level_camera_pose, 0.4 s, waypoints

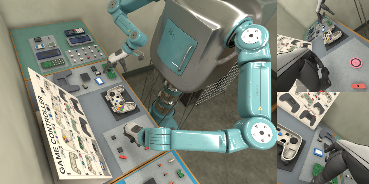R -22 687 717, 0 100 -1, -97 0 -23, 72, tips 15 -12 123, 15 105 124, 6 44 74. L 81 699 334, 0 100 0, 71 0 -70, 8, tips 18 -30 106, 18 -62 108, 6 -43 70. Base. Camera 756, 12 76 64, 99 -15 0
R494672429500600499403500477072t500500500i500500500m500500500 L520675334500600500571500430008t500500500i500500500m500500500 B500500500

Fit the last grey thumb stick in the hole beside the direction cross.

L510673367499599512573509433005t500499499i500503499
